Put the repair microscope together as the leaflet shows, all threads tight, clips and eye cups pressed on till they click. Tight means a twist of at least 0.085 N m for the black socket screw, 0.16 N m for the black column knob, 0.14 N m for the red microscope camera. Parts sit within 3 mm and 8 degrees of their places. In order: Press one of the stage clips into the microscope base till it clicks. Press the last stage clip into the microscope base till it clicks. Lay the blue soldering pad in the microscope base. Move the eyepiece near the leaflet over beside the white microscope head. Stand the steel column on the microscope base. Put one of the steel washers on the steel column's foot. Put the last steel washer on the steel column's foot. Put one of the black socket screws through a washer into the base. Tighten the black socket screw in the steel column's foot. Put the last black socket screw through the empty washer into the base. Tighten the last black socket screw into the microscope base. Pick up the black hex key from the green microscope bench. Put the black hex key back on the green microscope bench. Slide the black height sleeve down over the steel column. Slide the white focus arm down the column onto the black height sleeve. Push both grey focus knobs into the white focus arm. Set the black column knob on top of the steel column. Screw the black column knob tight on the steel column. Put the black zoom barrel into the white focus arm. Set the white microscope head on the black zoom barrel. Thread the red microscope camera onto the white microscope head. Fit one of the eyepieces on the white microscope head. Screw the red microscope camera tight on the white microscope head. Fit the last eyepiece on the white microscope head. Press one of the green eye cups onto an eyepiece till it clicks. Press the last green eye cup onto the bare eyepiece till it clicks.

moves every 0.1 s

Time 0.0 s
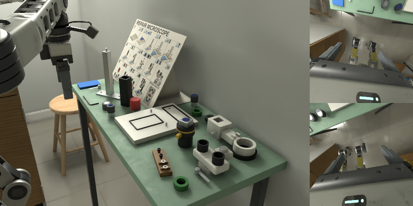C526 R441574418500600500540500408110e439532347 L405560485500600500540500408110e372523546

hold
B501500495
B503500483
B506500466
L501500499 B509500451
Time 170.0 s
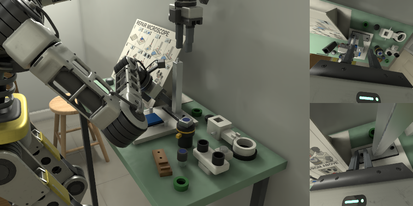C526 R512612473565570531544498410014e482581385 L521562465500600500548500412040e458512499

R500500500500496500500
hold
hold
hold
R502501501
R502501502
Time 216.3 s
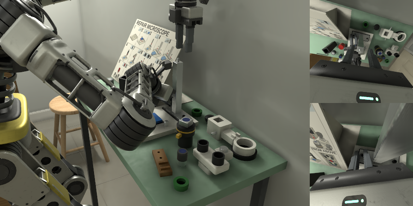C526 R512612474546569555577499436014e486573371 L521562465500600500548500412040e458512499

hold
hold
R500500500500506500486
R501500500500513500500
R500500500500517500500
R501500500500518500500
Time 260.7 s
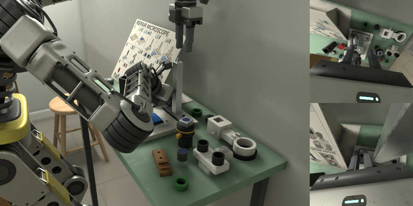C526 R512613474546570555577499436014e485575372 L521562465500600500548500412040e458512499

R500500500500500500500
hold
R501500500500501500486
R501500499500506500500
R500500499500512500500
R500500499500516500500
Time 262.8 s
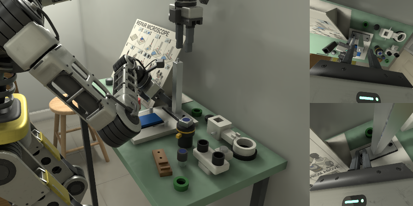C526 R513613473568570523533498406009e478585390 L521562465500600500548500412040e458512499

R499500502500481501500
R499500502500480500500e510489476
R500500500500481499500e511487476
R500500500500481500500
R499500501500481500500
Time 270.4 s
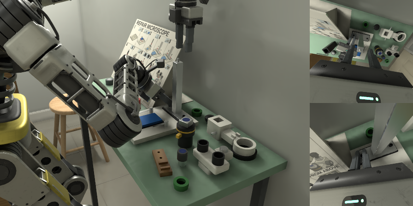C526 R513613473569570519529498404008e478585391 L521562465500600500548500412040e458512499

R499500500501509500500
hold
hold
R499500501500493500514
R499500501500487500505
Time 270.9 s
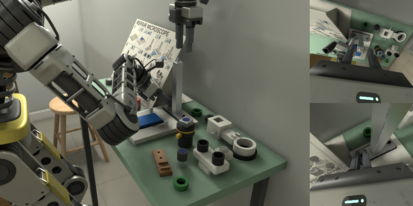C526 R513613473570570517525499403022e477585392 L521562465500600500548500412040e458512499

R500500501500483500500
R500500501500481501500
R500500501500481500500
R500500501500481500500e511487477
R499500501500480500500
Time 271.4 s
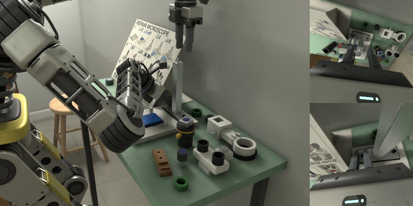C526 R513613474562570537553498415013e481581380 L521562465500600500548500412040e458512499

R500500500500481500500
R499500500500483500500
R499500501500485500500
R500500501500491500500
hold
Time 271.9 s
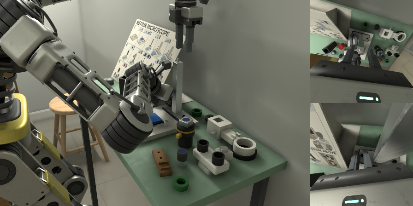C526 R512613474547570555577498436013e485575372 L521562465500600500548500412040e458512499

hold
R500500499500506500487
R501500499500513500500
R501500500500517500500
R500500500500519500500
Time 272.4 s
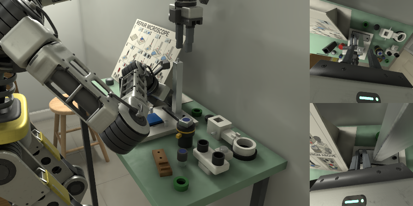C526 R513613474555570546566498425009e483579376 L521562465500600500548500412040e458512499

R500500499500519500500
R500500499501519501500e494509522
R500500499501519501500
R500500500500519500500
R500500500500517500500
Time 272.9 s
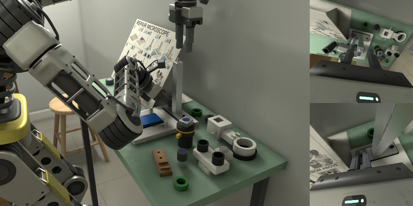C526 R513613473568570524535498406009e478584388 L521562465500600500548500412040e458512499

R500500500500514500500
R499500500500509500500
hold
hold
R499500501500493500514
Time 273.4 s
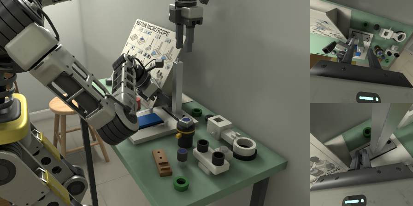C526 R513613473571570514521498402009e476586394 L521562465500600500548500412040e458512499

R499500501500487500505
R500500501500483500500
R500500501500481501500e510490475
R500500501500481501500e511488475
R500500501500481500500e510488476
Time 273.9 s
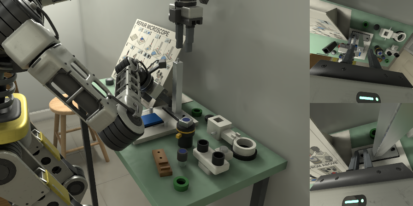C526 R513612473564570532547498411014e480582383 L521562465500600500548500412040e458512499

R499500501500480500500
R499500501500481500500
R500500500500483500500
R500500500501485500500
R500499500501491500500
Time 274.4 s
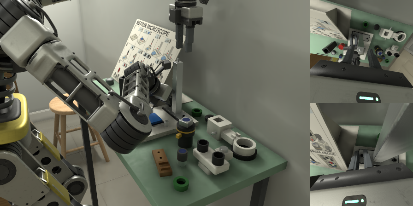C526 R512613474548570553575498434014e484576372 L521562465500600500548500412040e458512499

hold
hold
hold
R500501500500506500486
R500501500500512500500
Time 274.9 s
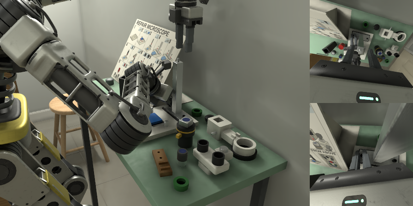C526 R512612474550569552573499432009e484576372 L521562465500600500548500412040e458512499

R501501499500517500500
R501501499500519501500
R501501500500520501500e494511523
R500501500500519500500
R500501500500519500500
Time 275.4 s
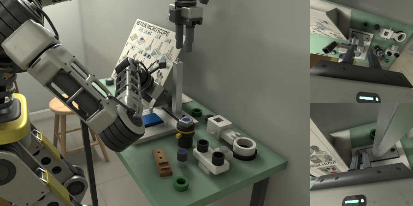C526 R513612473565569531545498411009e480582383 L521562465500600500548500412040e458512499

R500501499500519500500
R500501499500517500500
R500501500500514501500
R500501500500509501500
hold
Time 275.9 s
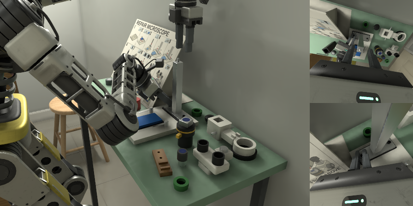C526 R513612473570570514521498402009e476586394 L521562465500600500548500412040e458512499

hold
R499501501500493500514
R499501501500487500505
R500501501500483500500e509492478
R500500502500481500500e511490476
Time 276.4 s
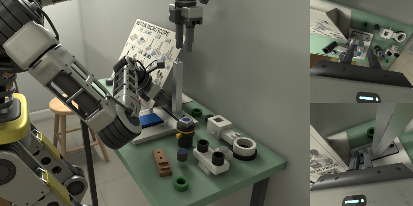C526 R513613473566570528540498408014e478584388 L521562465500600500548500412040e458512499

R500499501500481500500e510490476
R499499501500481500500e509490476
R500499501500481500500
R500500501500481501500
R499500501501482501500
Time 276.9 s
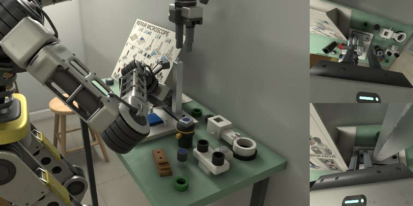C526 R512613474552570549570498428014e483578376 L521562465500600500548500412040e458512499

R499500500501485500500
R500500500500491500500
R500500500
R500500500500500500500
hold
hold
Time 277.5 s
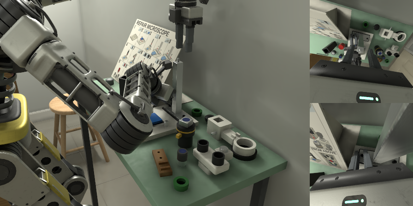C526 R512612474546570555577499437014e485575371 L521562465500600500548500412040e458512499

R500501500500506500486
R500501500500513500500
R500501500500517500500
R500501500500518500500
R500501500500519501500e493510522
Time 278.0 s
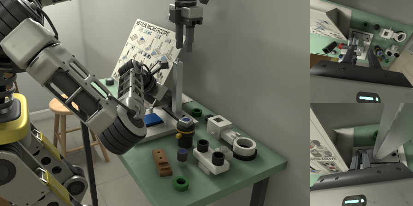C526 R513612473559569541558498418008e481581378 L521562465500600500548500412040e458512499

R500501499500520501500e494509523
R500501500500519500500
R500501500500519500500
R499501500500517501500
R499501500500515501500
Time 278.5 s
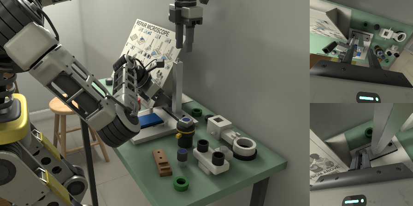C526 R513612473569570518527498404008e477585391 L521562465500600500548500412040e458512499

R499501500500509500500
hold
hold
R499501501500494501514
R499501501500487501506
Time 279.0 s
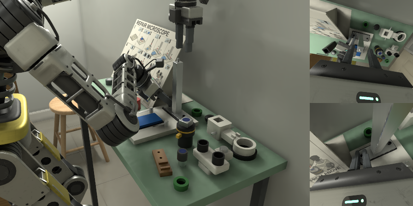C526 R513612473569570518527498404019e477586393 L521562465500600500548500412040e458512499

R499501502500483501500
R500500501500481500500e510490476
R500499501500481500500e511488475
R500499501501481500500
R499500501501480500500
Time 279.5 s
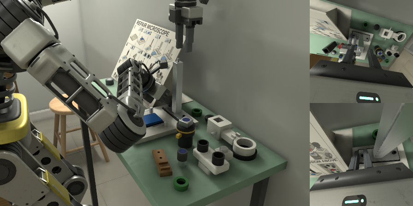C526 R512613474558570542559499419014e481581380 L521562465500600500548500412040e458512499

R499500501500481500500
R500500501500483500500
R500500500500485500500
R500500500500491500500
hold
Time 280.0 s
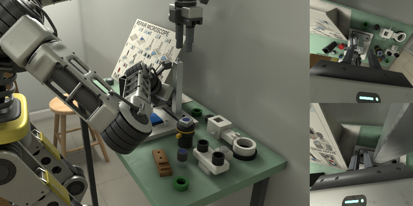C526 R512612474547570555577498436014e484576372 L521562465500600500548500412040e458512499

hold
hold
R500501499
hold
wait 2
R500500500500506500486
